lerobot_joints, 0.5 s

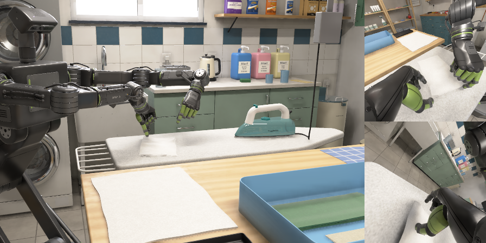R joints 86 -10 -89 67 100 -51 -49, 427 255 40, 26 13 -96, -43 90 0, 40, tips 15 9 124, 15 84 125, 7 44 74, -10 40 66, -22 39 59. L joints 86 41 -77 35 123 -101 -56, 538 334 89, -40 -19 -90, -44 90 1, 26, tips 15 -19 124, 15 -75 125, 6 -44 75, -10 -40 66, -22 -39 60. Torso joints 379. Camera 1248 -1046 462, -44 87 -24, 89 45 1
{"right_j1.pos": 86.0, "right_j2.pos": -10.4, "right_j3.pos": -89.5, "right_j4.pos": 67.0, "right_j5.pos": 99.7, "right_j6.pos": -51.3, "right_j7.pos": -49.0, "right_grip.pos": 42, "right_thumb_x.pos": 15.3, "right_thumb_y.pos": 9.0, "right_thumb_z.pos": 124.1, "right_index_x.pos": 15.3, "right_index_y.pos": 84.3, "right_index_z.pos": 125.2, "right_middle_x.pos": 6.6, "right_middle_y.pos": 43.6, "right_middle_z.pos": 74.2, "right_ring_x.pos": -9.7, "right_ring_y.pos": 40.0, "right_ring_z.pos": 65.8, "right_little_x.pos": -21.6, "right_little_y.pos": 39.1, "right_little_z.pos": 59.0, "left_j1.pos": 86.3, "left_j2.pos": 41.0, "left_j3.pos": -76.5, "left_j4.pos": 34.8, "left_j5.pos": 122.8, "left_j6.pos": -100.8, "left_j7.pos": -55.9, "left_grip.pos": 27, "left_thumb_x.pos": 15.0, "left_thumb_y.pos": -18.7, "left_thumb_z.pos": 123.9, "left_index_x.pos": 15.4, "left_index_y.pos": -75.0, "left_index_z.pos": 125.2, "left_middle_x.pos": 5.8, "left_middle_y.pos": -43.5, "left_middle_z.pos": 74.6, "left_ring_x.pos": -9.7, "left_ring_y.pos": -40.1, "left_ring_z.pos": 66.3, "left_little_x.pos": -21.5, "left_little_y.pos": -39.0, "left_little_z.pos": 59.7, "t1.pos": 379.1}

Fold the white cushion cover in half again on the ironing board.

{"right_j1.pos": 85.0, "right_j2.pos": -10.2, "right_j3.pos": -92.1, "right_j4.pos": 67.6, "right_j5.pos": 99.7, "right_j6.pos": -48.8, "right_j7.pos": -49.0, "right_grip.pos": 41, "right_thumb_x.pos": 15.3, "right_thumb_y.pos": 9.1, "right_thumb_z.pos": 124.1, "right_index_x.pos": 15.3, "right_index_y.pos": 84.5, "right_index_z.pos": 125.2, "right_middle_x.pos": 6.6, "right_middle_y.pos": 43.6, "right_middle_z.pos": 74.3, "right_ring_x.pos": -9.7, "right_ring_y.pos": 40.0, "right_ring_z.pos": 65.8, "right_little_x.pos": -21.4, "right_little_y.pos": 39.1, "right_little_z.pos": 59.0, "left_j1.pos": 86.6, "left_j2.pos": 41.0, "left_j3.pos": -76.5, "left_j4.pos": 34.8, "left_j5.pos": 122.8, "left_j6.pos": -101.1, "left_j7.pos": -55.6, "left_grip.pos": 26, "left_thumb_x.pos": 15.2, "left_thumb_y.pos": -18.5, "left_thumb_z.pos": 124.0, "left_index_x.pos": 15.2, "left_index_y.pos": -74.6, "left_index_z.pos": 125.2, "left_middle_x.pos": 5.7, "left_middle_y.pos": -43.6, "left_middle_z.pos": 74.7, "left_ring_x.pos": -9.8, "left_ring_y.pos": -40.1, "left_ring_z.pos": 66.4, "left_little_x.pos": -21.1, "left_little_y.pos": -39.2, "left_little_z.pos": 59.3, "t1.pos": 375.6}
